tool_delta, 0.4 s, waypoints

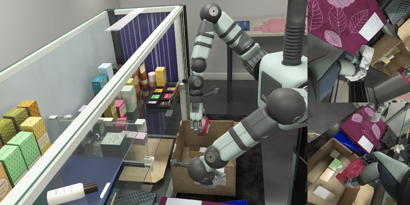R 133 760 1190, 21 92 34, -34 39 -86, 67, tips 16 -1 105, 17 79 106, 3 78 105, -11 77 102. L 106 728 847, 25 19 95, -9 -97 21, 0, tips 9 -37 104, 18 -41 105, 3 -43 107, -10 -38 102. Base. Camera 1093, -5 46 88, 99 11 0

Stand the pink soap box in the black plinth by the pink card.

R458442525520530574486t499532498i500487501m500489499r500496500 L461482456501548448500t507474485i497517491m502514492r500500500 B500500500
